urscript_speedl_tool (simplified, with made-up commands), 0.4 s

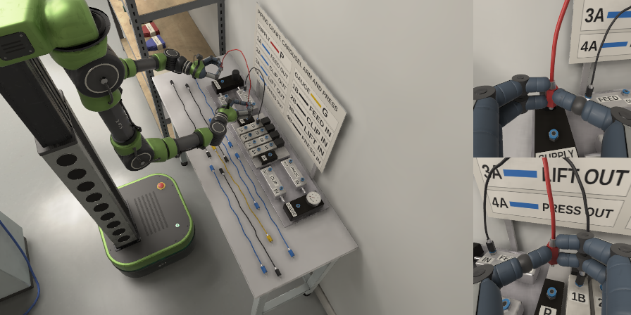R 56 1164 1022, 79 14 60, 61 -12 -78, 3, tips 0 -9 126, 12 12 131, -12 12 131. L -59 1165 1241, 95 14 29, 28 11 -95, 3, tips 0 9 127, 12 -10 131, -12 -11 131. Base. Camera 2105, 0 84 54, 100 0 0

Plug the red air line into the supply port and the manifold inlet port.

right: speedl(in_tool([-0.026, -0.003, 0.003, -0.01, 0.04, 0.01]), a=5)
right: rq_move(255)
right: set_thumb([0.000, 0.000, 0.000])
right: set_index([0.000, 0.000, 0.000])
right: set_middle([0.000, 0.000, 0.000])
left: speedl(in_tool([-0.025, 0.007, 0.003, 0.00, 0.06, -0.02]), a=5)
left: rq_move(255)
left: set_thumb([0.000, 0.000, 0.000])
left: set_index([0.000, 0.000, 0.000])
left: set_middle([0.000, 0.000, 0.000])
set_base([0.000, 0.000, 0.000])
